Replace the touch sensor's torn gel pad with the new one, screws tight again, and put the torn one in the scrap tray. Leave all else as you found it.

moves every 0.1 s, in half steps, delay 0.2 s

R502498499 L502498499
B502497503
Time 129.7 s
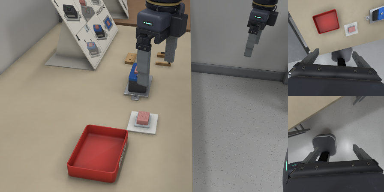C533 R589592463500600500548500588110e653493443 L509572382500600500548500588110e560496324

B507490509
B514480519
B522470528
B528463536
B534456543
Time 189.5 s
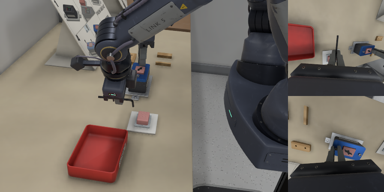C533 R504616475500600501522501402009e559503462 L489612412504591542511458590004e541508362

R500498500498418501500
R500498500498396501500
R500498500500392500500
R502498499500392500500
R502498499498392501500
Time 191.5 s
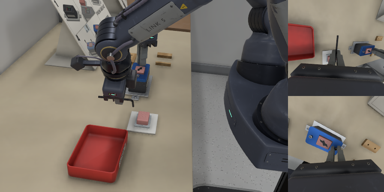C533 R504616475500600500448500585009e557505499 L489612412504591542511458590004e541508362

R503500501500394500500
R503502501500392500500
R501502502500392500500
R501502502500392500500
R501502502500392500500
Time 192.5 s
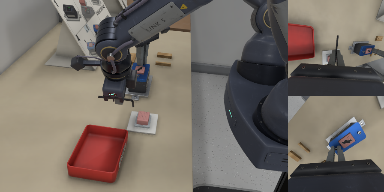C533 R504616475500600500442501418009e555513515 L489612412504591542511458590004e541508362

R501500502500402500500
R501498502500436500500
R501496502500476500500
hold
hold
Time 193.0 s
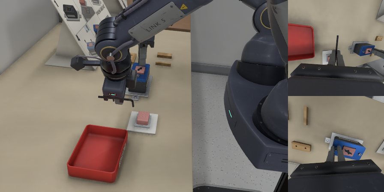C533 R504616475500600501524500403009e554518520 L489612412504591542511458590004e541508362

hold
R501498502500502500506
hold
hold
hold
R502500499500508500500
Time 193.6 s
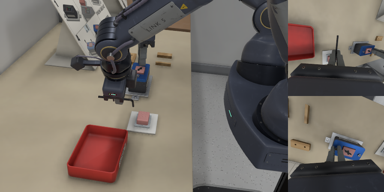C533 R504616475501600500526500403012e554518521 L489612412504591542511458590004e541508362

R503500498500544500500
R503498498500584500500
R502498499501604502500
R502498499501606502500
R502498499500608500500
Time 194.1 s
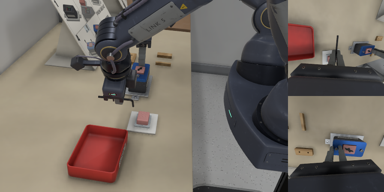C533 R504616475501600500494500400015e555516519 L489612412504591542511458590004e541508362

R503498501500606500500
R500500500500608500500
R502500499500608500500
R502498499500608500500
R503498501500608500500
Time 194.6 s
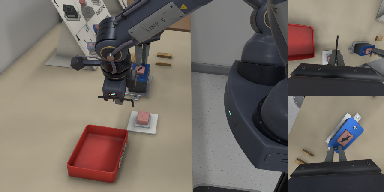C533 R504616475501600500414501449015e556511512 L489612412504591542511458590004e541508362

R502498499500608500500
R502500499500608500500
R502500499500606500500
R503498501500606500500
R503498501500608500500
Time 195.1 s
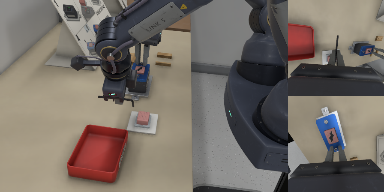C533 R504616475500600499410501544015e557507504 L489612412504591542511458590004e541508362

R502498499500610500500
R502498499500606500500
R502498499500606500500
R503500501500606500500
R503500501500608500500
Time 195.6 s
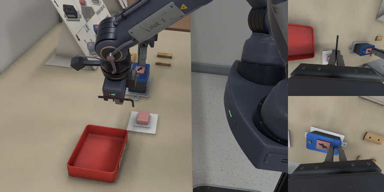C533 R504616475500600499488501599015e558504496 L489612412504591542511458590004e541508362

R501498502500606500500
R501498502500606500500e499496470
R502498499500606500500
R503500501500606500500
R501500502500606500500
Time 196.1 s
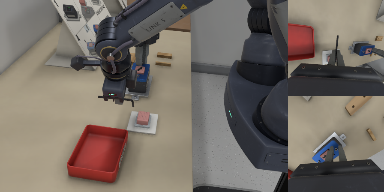C533 R504616475500600500576500565015e559502487 L489612412504591542511458590004e541508362

R501498502500606500500
R503498501500606500500
R503498501500608500500
R503500501500608500500
R502500499500606500500
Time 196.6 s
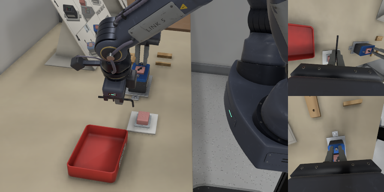C533 R504616475500600500596500473015e559501477 L489612412504591542511458590004e541508362

R502498499502606499500
R503498501502600499500
R503498501501564502500
R503500501501524502500
R501500502500504500500
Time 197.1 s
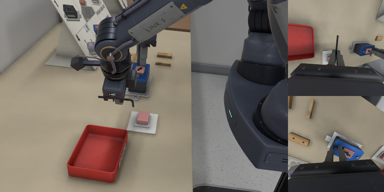C533 R504616475501600500532500405015e559503464 L489612412504591542511458590004e541508362

hold
R503498501
hold
hold
hold
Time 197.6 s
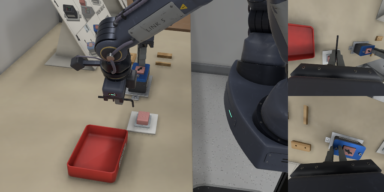C533 R504616475500600500522500402015e559503463 L489612412504591542511458590004e541508362

R504498502
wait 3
R502500499
R502498499498500501495
R502498499
R503498501500500500495
hold
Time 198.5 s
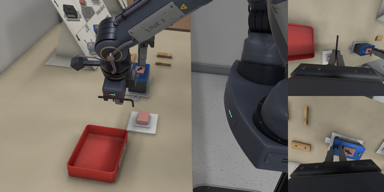C533 R504616475500600500522500402015e560503463 L489612412504591542511458590004e541508362

hold
R502500499500500500497
hold
hold
hold
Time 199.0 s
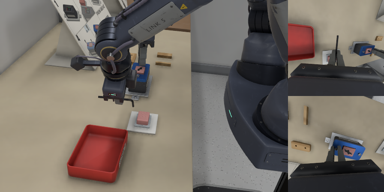C533 R504616475500600500522500402010e560503463 L489612412504591542511458590004e541508362

hold
R502498499498492501500
R502498499498456501500
R502498499500416500500
R502498499500396500500
R502500499498392501500
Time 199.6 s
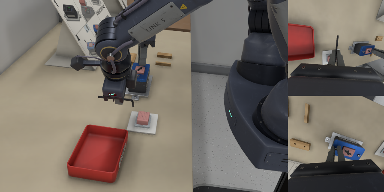C533 R504616475500600500534500406009e560502464 L489612412504591542511458590004e541508362

R502500499498392501500
R503500501498390501500
R503500501500394500500e495502551
R503500501500392500500
R503500501499392498500
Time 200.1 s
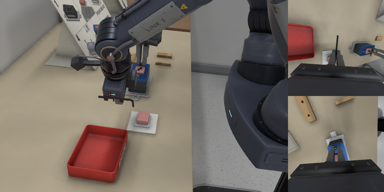C533 R504616475500600500597500475009e559501476 L489612412504591542511458590004e541508362

R503500501499392498500
R503500501500394500500
R503500501500394500500
R503500501499394498500
R503500501499392498500
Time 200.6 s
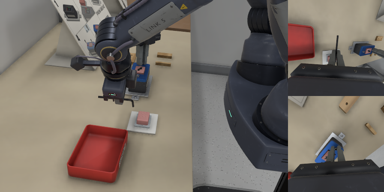C533 R504616475500600500574500568009e559502488 L489612412504591542511458590004e541508362

R503500501500392500500
R503500501500394500500
R503500501500394500500
R503500501500394500500
R503500501500392500500
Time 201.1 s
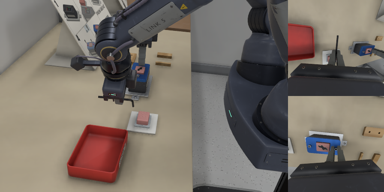C533 R504616475500600500484500599009e558504497 L489612412504591542511458590004e541508362

R503500501500394500500
R503500501500394500500
R503500501500392500500
R503500501500390500500
R503500501500394500500
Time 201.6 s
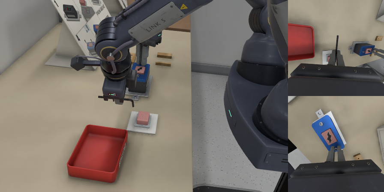C533 R504615475500600500409500542009e557507505 L489612412504591542511458590004e541508362

R503500501500392500500
R503500501500392500500
R503500501500392500500
R503500501500394500500
R503502501500394500500
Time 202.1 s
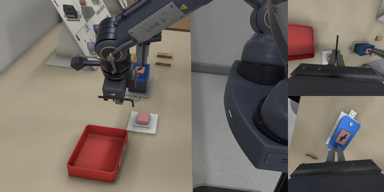C533 R504615475500600500415500447009e556511512 L489612412504591542511458590004e541508362

R503502501500392500500
R503502501500394500500
R503502501500400500500
R503498501500436500500
R503496501
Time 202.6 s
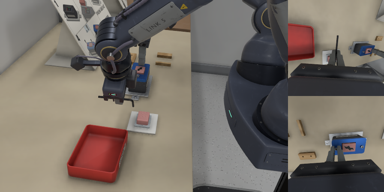C533 R504615475500600500498500400009e555516519 L489612412504591542511458590004e541508362

hold
hold
R500498500
R500498500500500500506
hold
hold
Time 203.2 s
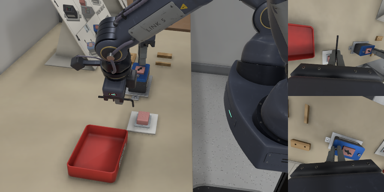C533 R504615475500600500526500403009e555517520 L489612412504591542511458590004e541508362

hold
R502500499500508500500
R502500499500544500500
R502500499500584500500
R503498501500604500500
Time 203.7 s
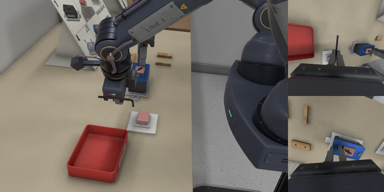C533 R504615475500600500520500402015e555517520 L489612412504591542511458590004e541508362

R504498500500606500500e502484480
R504498500500606500500
R503498501500608500500
R502498499500608500500
R502498499502608499500
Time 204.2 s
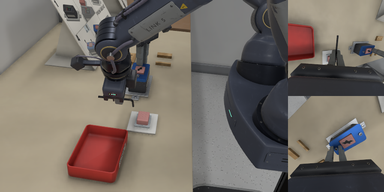C533 R504615475500600500433500426015e555513515 L489612412504591542511458590004e541508362

R502498499502608499500
R502498499500606500500
R503498501500606500500
R503500501500608500500
R503500501501606502500
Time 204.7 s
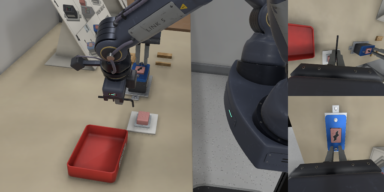C533 R504615475500600500401500516015e556508508 L489612412504591542511458590004e541508362

R503498501501608502500
R503496501500606500500
R500498500500606500500
R500500500500610500500
R502500499500606500500
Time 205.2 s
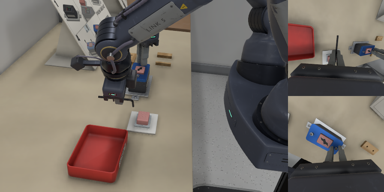C533 R504615475500600500459500591015e558505500 L489612412504591542511458590004e541508362

R502498499500606500500
R502498499500608500500
R501498502500608500500
R501500502500608500500
R502500499500606500500
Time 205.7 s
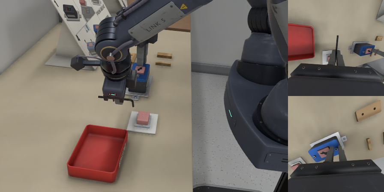C533 R504615475500600500554500584015e558502491 L489612412504591542511458590004e541508362

R502500499500604500500e501498469
R503498501501606502500
R503498501500608500500
R503498501500610500500
R503500501500610500500
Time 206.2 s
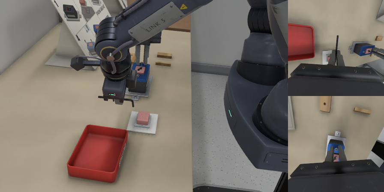C533 R504615475500600500600500503015e559501482 L489612412504591542511458590004e541508362

R503500501501608502500
R503498501500604500500
R503498501500606500500
R502498499500600500500
R502498499501562502500
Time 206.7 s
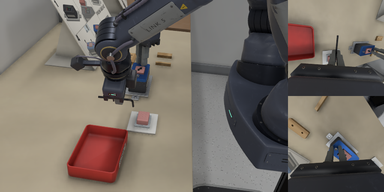C533 R504615475500600500557500418015e560501470 L489612412504591542511458590004e541508362

R501498502501524502500
R502500503500504500500
hold
hold
hold
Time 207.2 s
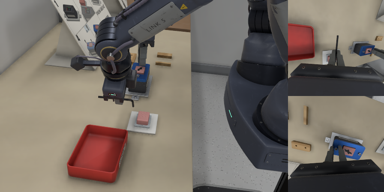C533 R504615475500600500522500402015e560502464 L489612412504591542511458590004e541508362

R503500501500500500495
hold
R503500501500500500495
hold
hold
R501498502500500500497
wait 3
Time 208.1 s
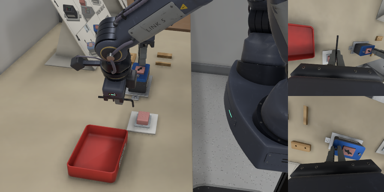C533 R504616475500600500522500402010e560503464 L489612412504591542511458590004e541508362

hold
R501498502500492500500
R501498502500456500500
R501498502500416500500
R501498502500396500500
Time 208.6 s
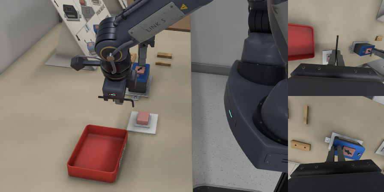C533 R504616475501600500527500404009e559503464 L489612412504591542511458590004e541508362

R501498502500392500500
R501498502498394501500
R501498502498394501500
R501498502500392500500
R501498502500394500500
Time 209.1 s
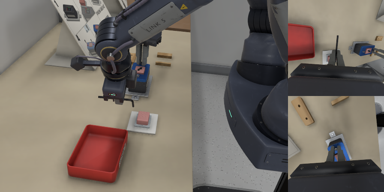C533 R504616475500600500594500466009e559501474 L489612412504591542511458590004e541508362

R501498502500392500500
R501498502498392501500
R501500502498394501500e495506547
R501500502500394500500
R501500502500390500500
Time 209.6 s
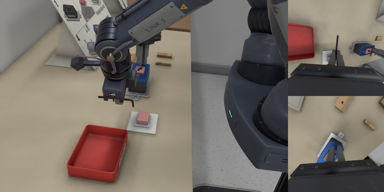C533 R504616475500600500581500559009e559502485 L489612412504591542511458590004e541508362

R501500502500392500500
R501500502501392502500
R501500502501392502500
R503500501500392500500
R503500501500394500500
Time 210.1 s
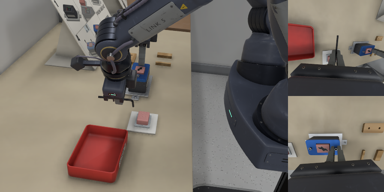C533 R504615475500600500495500600009e558503495 L489612412504591542511458590004e541508362

R503500501500392500500
R504500502500394500500
R504500502500392500500
R504500502500392500500
R503500501500392500500
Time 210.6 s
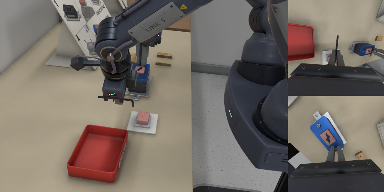C533 R504615475500600500414500551009e557506504 L489612412504591542511458590004e541508362

R501500502500394500500
R501500502500392500500
R501500502500392500500
R503500501500390500500
R503500501501392502500
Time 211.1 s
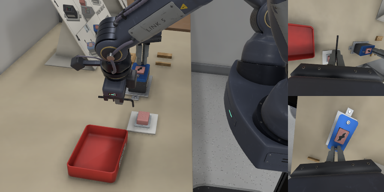C533 R504615475500600499410500456009e556510511 L489612412504591542511458590004e541508362

R503500501501396502500
R503500501500392500500
R501500502500392500500
R501500502500398500500
R503498501500434500500
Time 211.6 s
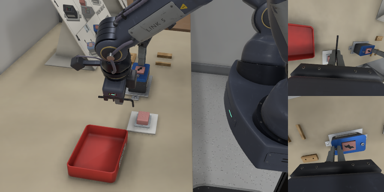C533 R504615475500600500487500401009e555515518 L489612412504591542511458590004e541508362

R503494501
hold
hold
hold
R502498499
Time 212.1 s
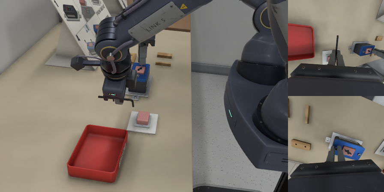C533 R504615475500600500525500403009e555517521 L489612412504591542511458590004e541508362

R502496499
R502494499
R502494499
hold
hold
hold
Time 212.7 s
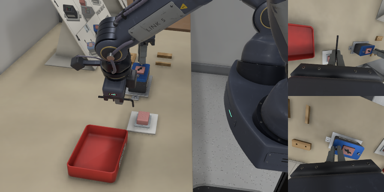C533 R504614475500600500525500403009e555517521 L489612412504591542511458590004e541508362

R502496499
R503492501
R503488501
R503486501
R500486500
R500490500
hold
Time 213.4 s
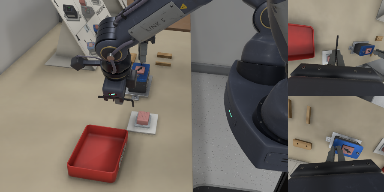C533 R504612475500600500525500403009e556516521 L489612412504591542511458590004e541508362

hold
hold
R502496503500504500500
R501494509500512500500
R499490514500520500500e507500508
R498488520500526500500
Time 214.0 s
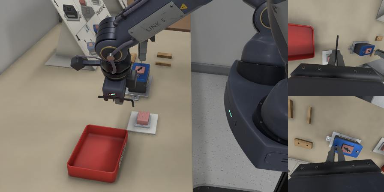C533 R504611475500600500524500403009e556516521 L489612412504591542511458590004e541508362

R496488525500530500500
R494490529501536502500
R494494529501538502500
R497498530500538500500
R495502531500538500500
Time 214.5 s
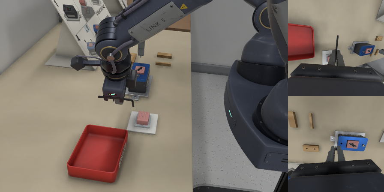C533 R502608481500600500499500400009e559514522 L489612412504591542511458590004e541508362

R493504532500536500500
R493504532500536500500
R494504534500538500500
R494506534500536500500
R494506534500536500500
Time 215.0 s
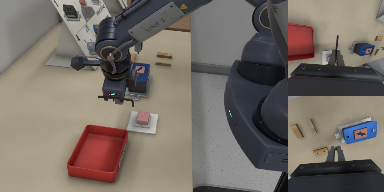C533 R500609489500600500466500406009e561513523 L489612412504591542511458590004e541508362

R495506535501538502500
R497504534501536502500
R496506533500536500500
R493506532500538500500
R494506529500538500500
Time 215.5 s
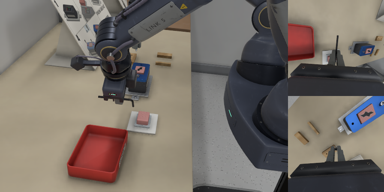C533 R499611498500600500436500423009e562513524 L489612412504591542511458590004e541508362

R496506533500538500500
R496506533500536500500
R495506535500538500500
R495508531500538500500
R495510531502538499500
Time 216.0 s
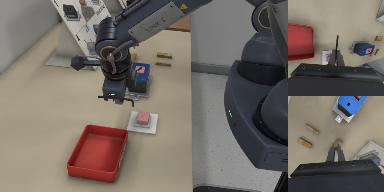C533 R497613507500600500414500449009e562514524 L489612412504591542511458590004e541508362

R495514526502536499500
R497518523501536502500
R498522517501536502500
R500526516500536500500
R500526512500532500500
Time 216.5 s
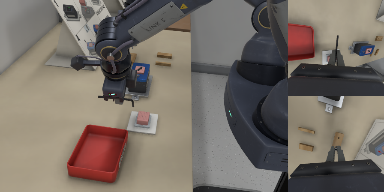C533 R495617515500600500402500482009e561516525 L489612412504591542511458590004e541508362

R501522509500528500500
R501516506500520500500
R500510504501512502500
R501504502501506502500
hold
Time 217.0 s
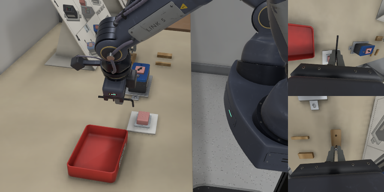C533 R495623518501600500400501509009e558518525 L489612412504591542511458590004e541508362

hold
hold
hold
R501498497
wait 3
R500500500500502500500
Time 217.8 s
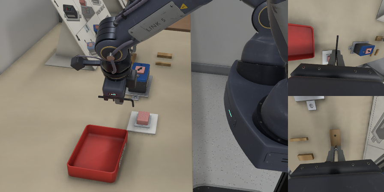C533 R494624518500600500401500512009e557518525 L489612412504591542511458590004e541508362

R500502500
R503504501
R503504501
R502504499
R502504499
R502502499498500501500
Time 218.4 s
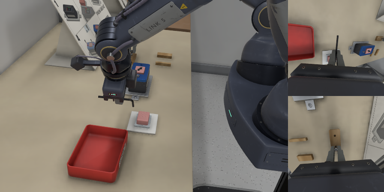C533 R494625518500600500401500513009e557519525 L489612412504591542511458590004e541508362

hold
hold
R502502499
R502506499
R503506498
